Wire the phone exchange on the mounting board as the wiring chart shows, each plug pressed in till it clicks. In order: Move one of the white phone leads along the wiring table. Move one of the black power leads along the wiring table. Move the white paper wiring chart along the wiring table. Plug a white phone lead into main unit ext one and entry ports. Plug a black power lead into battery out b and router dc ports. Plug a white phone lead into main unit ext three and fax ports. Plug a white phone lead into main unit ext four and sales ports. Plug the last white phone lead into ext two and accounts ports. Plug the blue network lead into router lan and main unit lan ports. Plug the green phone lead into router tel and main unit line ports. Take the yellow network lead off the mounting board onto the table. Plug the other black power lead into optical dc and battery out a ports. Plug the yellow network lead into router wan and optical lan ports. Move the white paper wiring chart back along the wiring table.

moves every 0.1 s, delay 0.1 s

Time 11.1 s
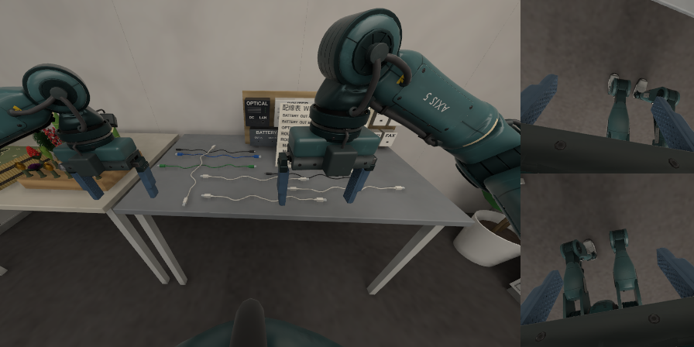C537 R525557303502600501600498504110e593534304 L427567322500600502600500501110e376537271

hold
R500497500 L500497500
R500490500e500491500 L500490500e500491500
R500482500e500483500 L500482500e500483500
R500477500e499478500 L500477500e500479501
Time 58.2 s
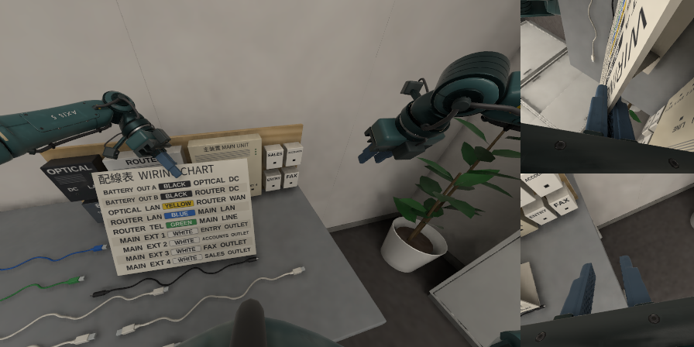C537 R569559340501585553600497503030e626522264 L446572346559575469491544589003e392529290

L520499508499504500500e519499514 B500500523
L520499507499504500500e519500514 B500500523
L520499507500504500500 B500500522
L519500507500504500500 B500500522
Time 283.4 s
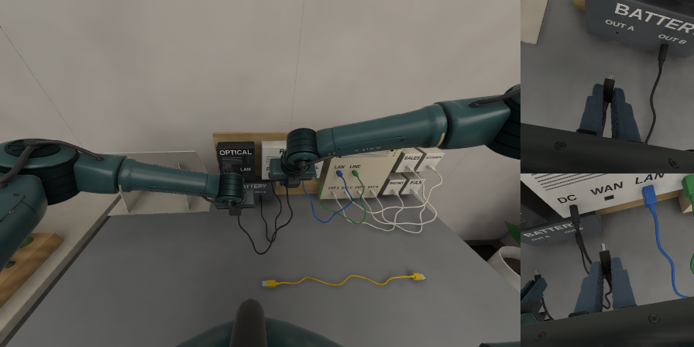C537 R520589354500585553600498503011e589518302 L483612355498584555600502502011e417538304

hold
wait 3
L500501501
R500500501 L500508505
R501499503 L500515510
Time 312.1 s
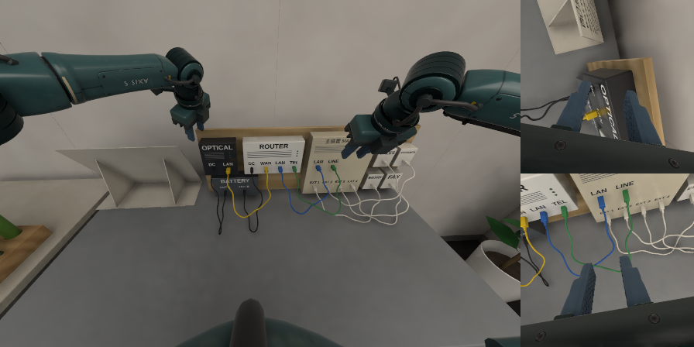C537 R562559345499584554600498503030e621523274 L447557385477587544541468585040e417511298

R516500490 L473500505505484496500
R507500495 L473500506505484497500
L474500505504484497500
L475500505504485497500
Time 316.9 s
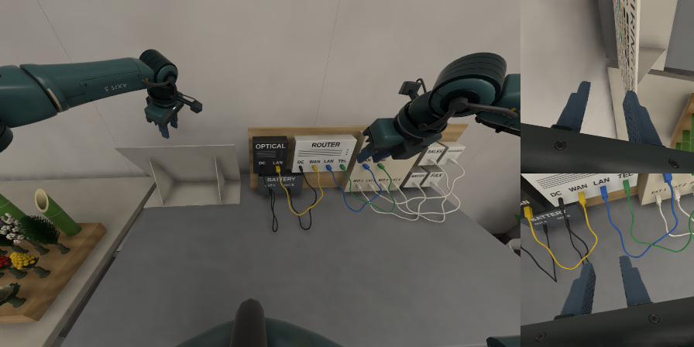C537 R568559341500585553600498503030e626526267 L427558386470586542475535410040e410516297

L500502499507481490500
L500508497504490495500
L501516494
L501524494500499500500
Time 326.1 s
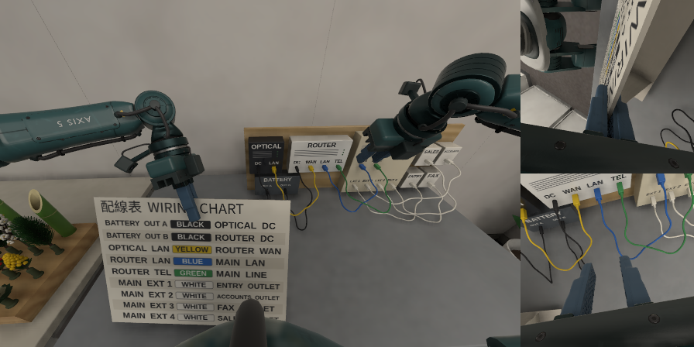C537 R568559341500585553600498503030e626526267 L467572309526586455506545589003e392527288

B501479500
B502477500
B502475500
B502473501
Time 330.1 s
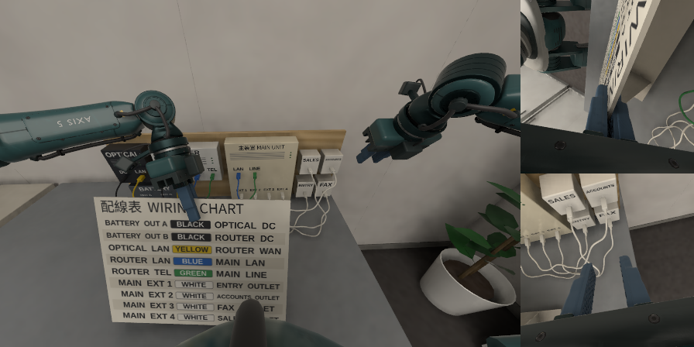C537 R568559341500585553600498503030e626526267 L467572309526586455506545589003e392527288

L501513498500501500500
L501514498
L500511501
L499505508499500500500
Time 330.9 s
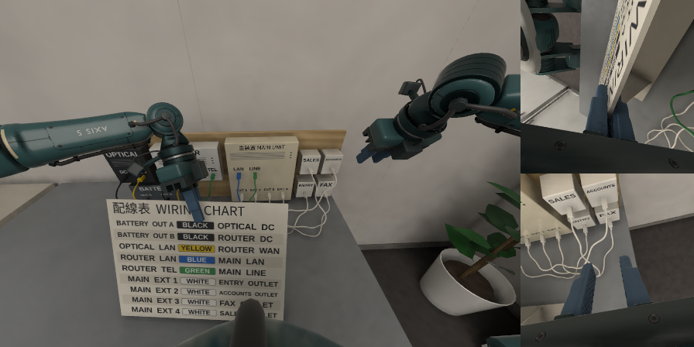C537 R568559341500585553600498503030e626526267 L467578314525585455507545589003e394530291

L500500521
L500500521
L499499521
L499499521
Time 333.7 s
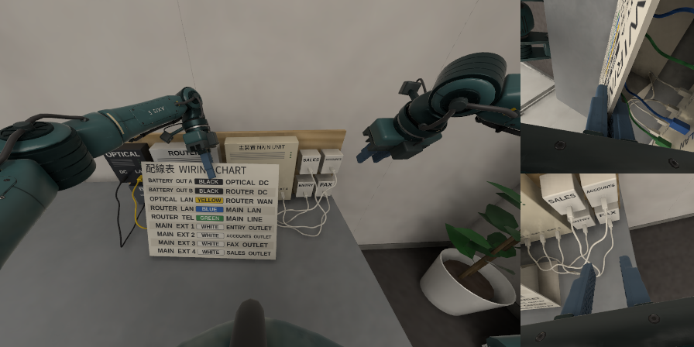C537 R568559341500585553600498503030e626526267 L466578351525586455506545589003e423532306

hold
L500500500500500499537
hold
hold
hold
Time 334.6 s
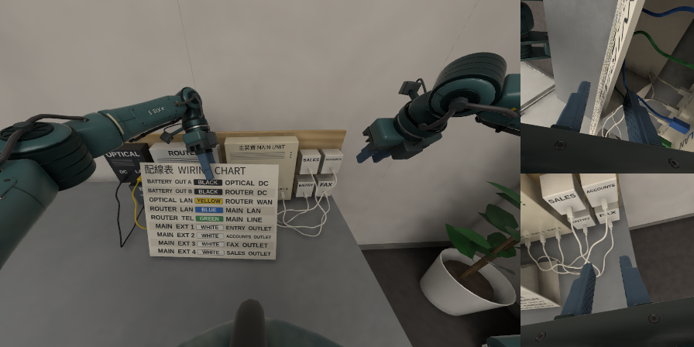C537 R568559341500585553600498503030e626526267 L466578351526585455507545589040e422533306

L500494502
L500483505
R500500499 L500470505
L500460501500501501500
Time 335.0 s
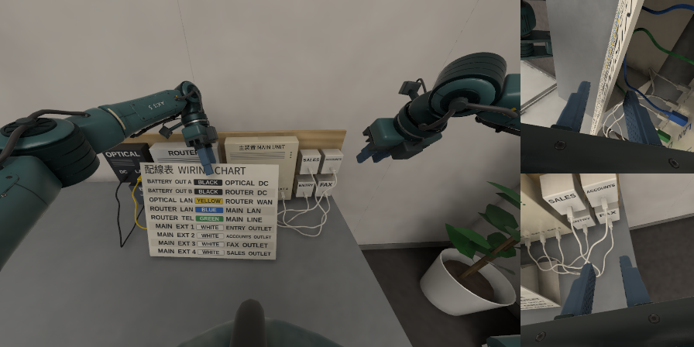C537 R568559341500585553600498503030e626526267 L466573353526585455507545589040e424531306

R501500499 L500460492502504502500
R501500498 L500470483503509504500
L498484478504513506500e486480491
L497494478505515507500e486479490
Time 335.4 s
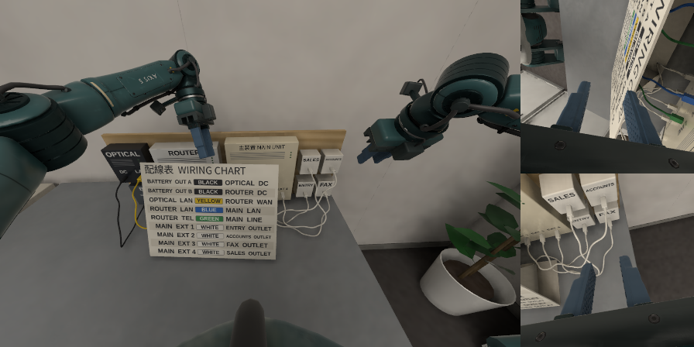C537 R568559340500585553600498503030e626526266 L466559348518588456513542590040e425523305

R500500499 L497499479505515507500e488480490
L497501480505515506500e491481490
R500500499 L497502481506516506500e491482489
L498501481507516506500e492483490
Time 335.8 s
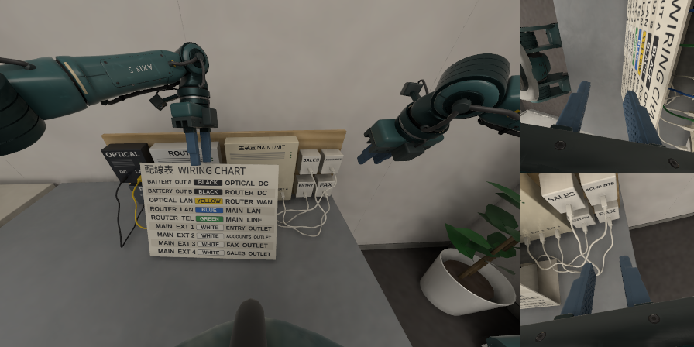C537 R568559340500585553600498503030e627526266 L465558339499592462530537588040e419514300

R500499499 L497500482507515505500e492482489
R500500499 L494500485506515505500e492482487
R500500499 L489500490507515504500
R500500499 L484500496507515504500
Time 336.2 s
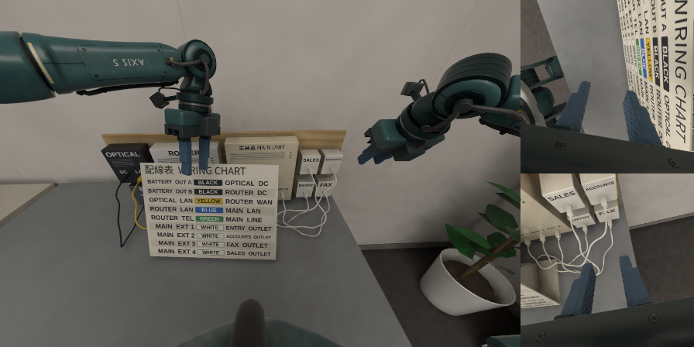C537 R568559339500585553600498503030e627527266 L463558332484595474548531582040e416506295

R500500499 L479500500508515504500
L478501502508516503500
R501500500 L478500502508516503500
L478499502508515503500
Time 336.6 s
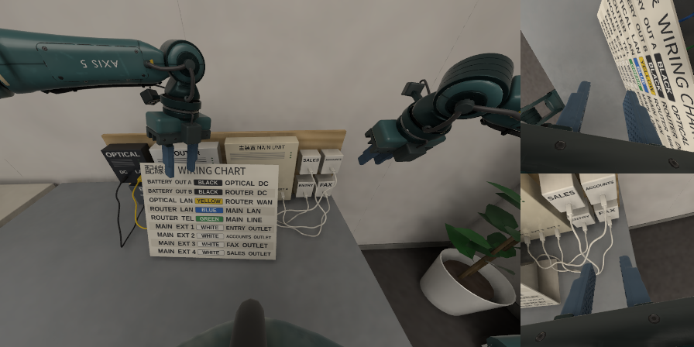C537 R568559339500585553600498503030e627527266 L454558332475596491565524572040e409504291

L478499503508515502500
R501500501 L479500503508515502500
R500500501500501500500 L479500503509515502500e479500482
R500500501 L480499503509515501500
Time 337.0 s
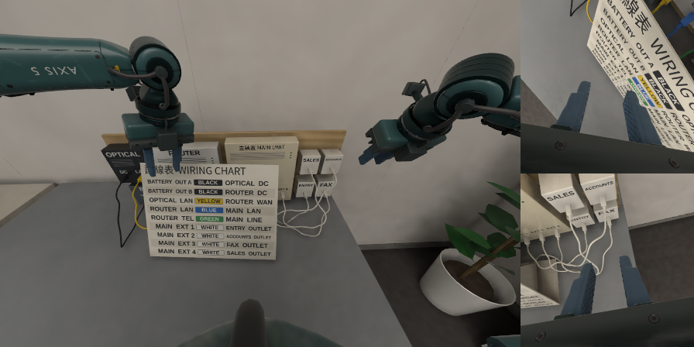C537 R569559339500585553600498503030e627527265 L445558333472595509579518558040e400505285

L480499502508515500500
R500500501 L480500502508516500500
L481500502509516500500
R500500501 L481499502509515499500
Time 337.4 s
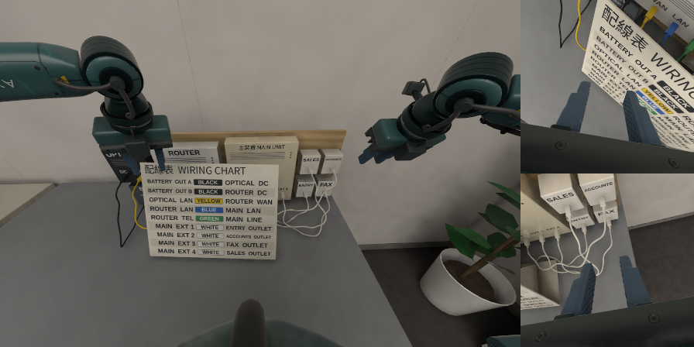C537 R569559340500585553600498503030e627527266 L437557334476593529591512539040e389507276

R500500501 L481499502508515499500
L481499501508515498500
L483500502508514498500
R500500501 L486500505508514498500
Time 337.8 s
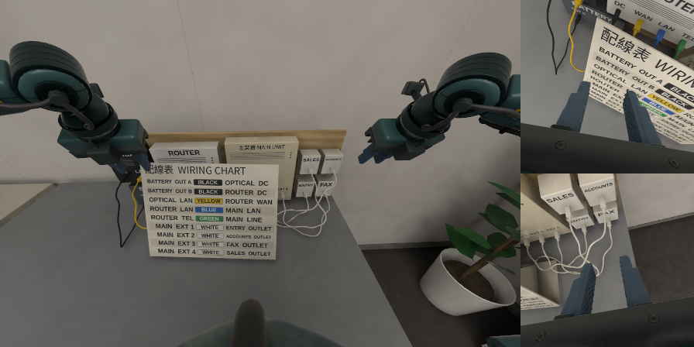C537 R569559340500585553600498503030e627527266 L429557335487589545598505519040e378514265

L491500507507512498500
L495500509505509498500
L498500507503506499500
hold
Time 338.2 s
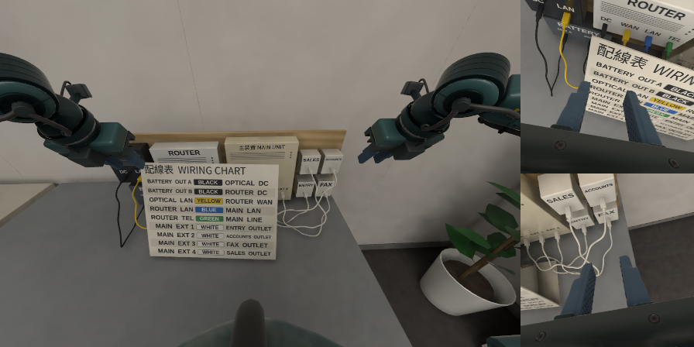C537 R569559340500585553600498503030e627527266 L425557338497584554600502502040e372521257

L500499501
hold
L500500500
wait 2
L501501500
L501501500500501499500
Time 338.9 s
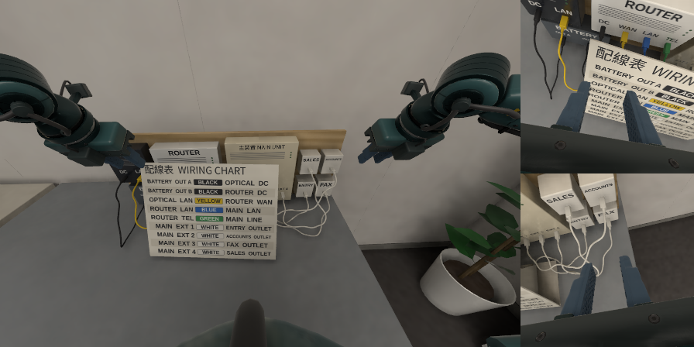C537 R569559340500585553600498503030e627527266 L425557338498584554600501501040e372522257

hold
L500500500500500500500
hold
hold
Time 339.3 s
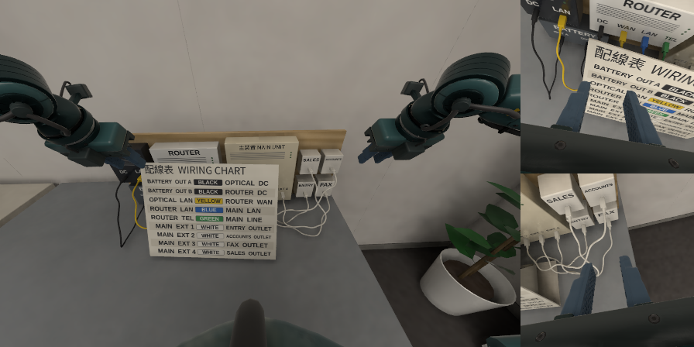C537 R569559340500585553600498503030e627527266 L426557338499584554600501501040e372522257

hold
hold
hold
hold
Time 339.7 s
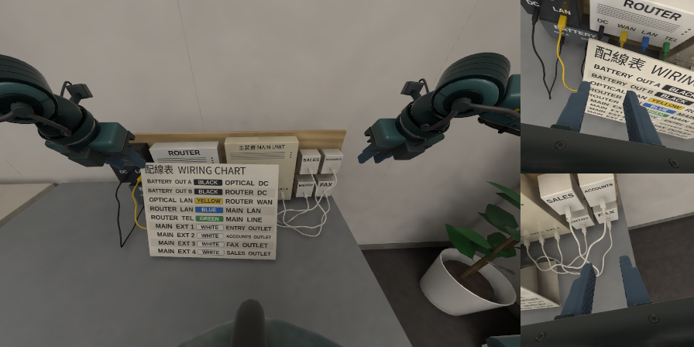C537 R569559340500585553600498503030e627527266 L426557338499584554600501501040e372522257

hold
hold
hold
hold
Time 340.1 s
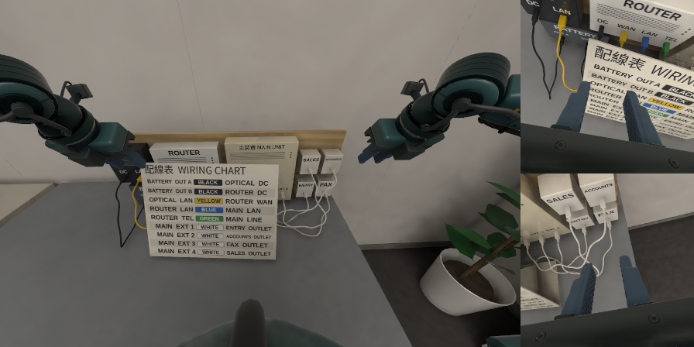C537 R569559340500585553600498503030e627527266 L426557338499584554600501501040e372522257

done
